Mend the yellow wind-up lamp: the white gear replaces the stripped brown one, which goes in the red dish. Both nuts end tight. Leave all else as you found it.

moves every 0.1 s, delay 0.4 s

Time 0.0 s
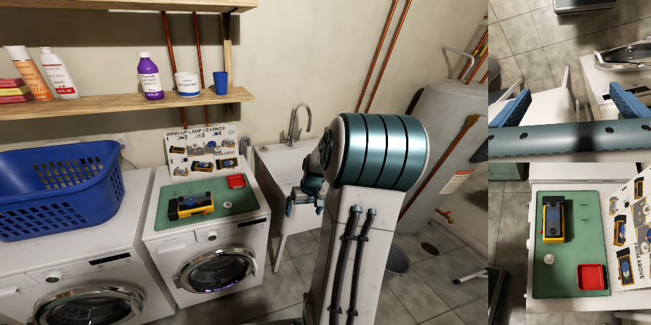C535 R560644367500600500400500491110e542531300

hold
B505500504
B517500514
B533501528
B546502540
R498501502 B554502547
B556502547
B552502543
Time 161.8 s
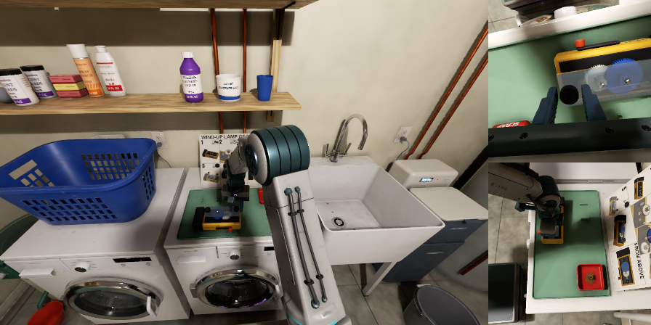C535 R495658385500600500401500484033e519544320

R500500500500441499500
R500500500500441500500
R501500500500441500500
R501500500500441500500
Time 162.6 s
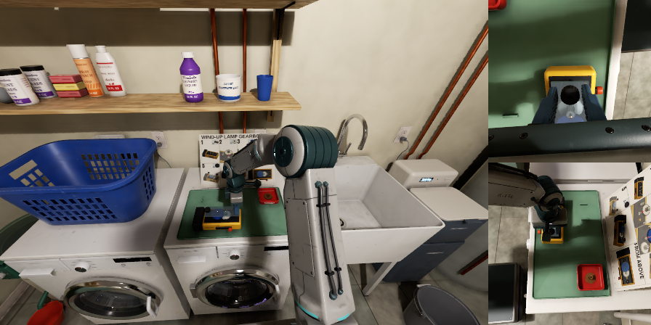C535 R495658385500600500531500405033e533546325

R500500500500445500500
R501500500500465500500
R500500500
R499500500500498500500
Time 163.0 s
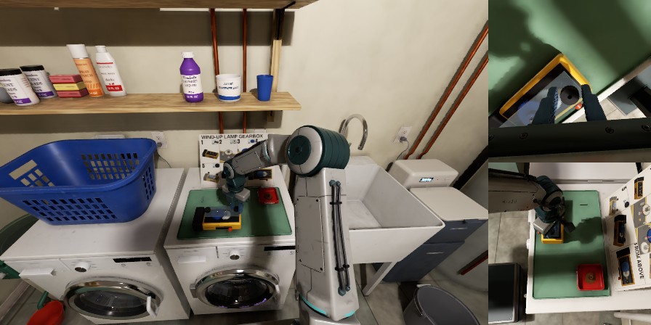C535 R495658385500600500588500452033e539548328

hold
R500500500500502500481
R501500500500509500500
R500500500500518500500
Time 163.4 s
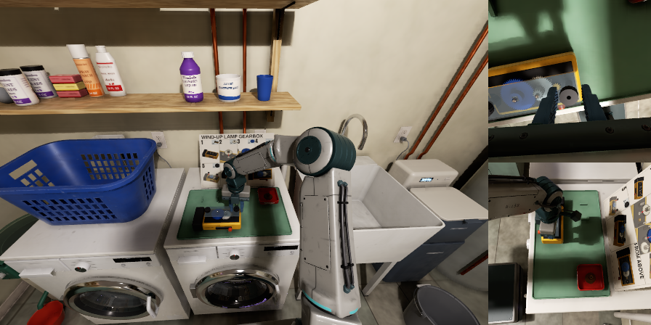C535 R495658385500600500600500492033e544550330

R500500499500536500500
R500500499500552500500
R500500500500560500500
R500500500500562500500
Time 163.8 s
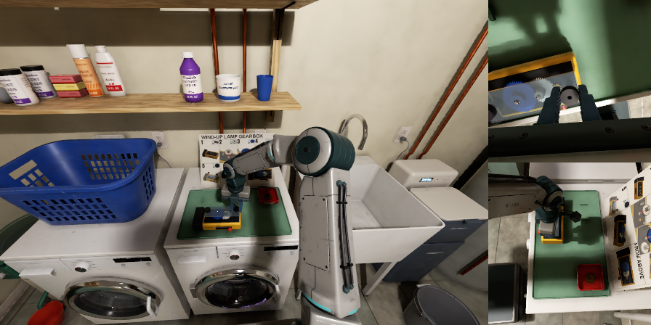C535 R495658385500600500599500484024e543550330

R500500500500562500500
R500500500500562500500
R499500500500562500500
R499500500500562500500
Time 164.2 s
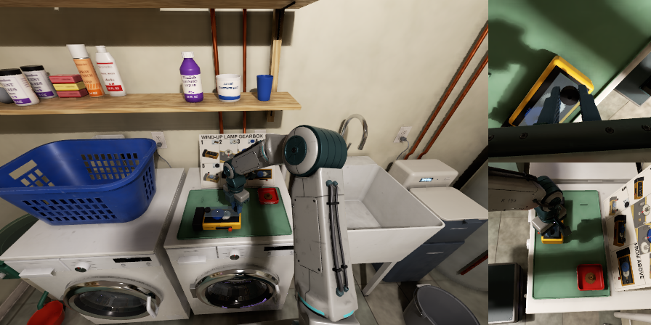C535 R495658385500600500562500421024e537547327

R499499500500562500500
R499499501500562500500
R499499501500561500500
R499499501500561500500
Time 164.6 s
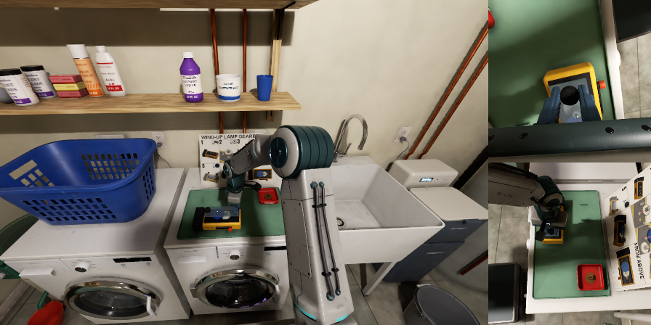C535 R495658384500600500466500406024e527545323

R499499501500562500500
R499499500500562500500
R499499500500562500500
R500499500500562500500
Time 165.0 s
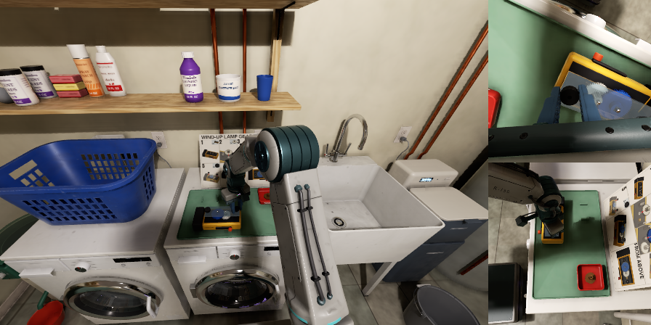C535 R495658384500600500410500457024e522544321

R500499500500562500500
R500499500500561500500
R500499500500561500500
R500499500500562500500
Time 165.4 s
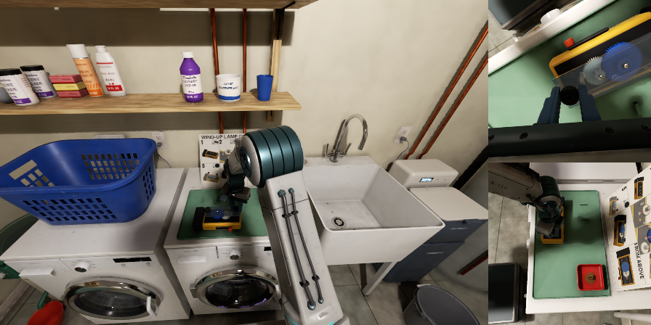C535 R495658384500600500410500544024e515544319

R500499500500562500500
R500499500500562500500
R500499500500562500500
R500499499500557500500
